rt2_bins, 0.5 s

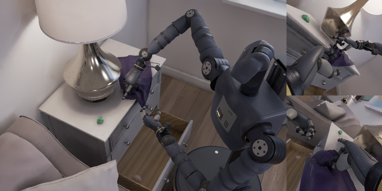R 425 -433 758, 15 9 -98, 80 58 17, 52, tips 14 28 124, 25 134 107, 4 56 126, -10 40 66, -22 39 59. L 348 -302 749, -41 -91 -3, -91 41 -7, 44, tips 15 -17 124, 24 -77 125, 6 -76 125, -10 -41 66, -22 -39 60. Camera 692 661 2007, -19 -63 -75, -96 28 1

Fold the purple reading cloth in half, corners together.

0 128 129 127 114 135 134 87 128 128 128 128 131 125 128 128 128 128 128 128 128 128 128 128 128 128 128 128 128 137 128 128 128 128 128 128 128 128 128 128 128 128 128 128 128
